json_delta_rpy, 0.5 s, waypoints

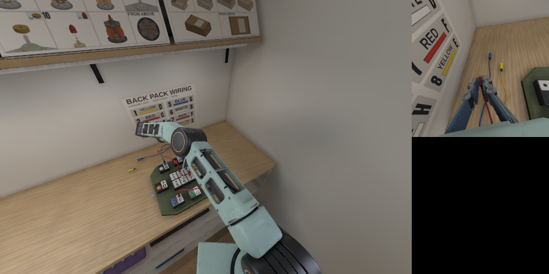R 678 332 69, 56 -49 -66, -66 -75 0, 11. Head 2 42. Camera 3 138 683, 74 3 -67, 4 -100 0

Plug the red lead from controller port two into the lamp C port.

{"arm": {"position": {"x": -13.9, "y": -27.0, "z": 54.3}, "rotation": {"roll": 18.6, "pitch": 20.3, "yaw": 0.6}, "grip": 0.00}, "head": {"pan": 0.0, "tilt": -0.1}}
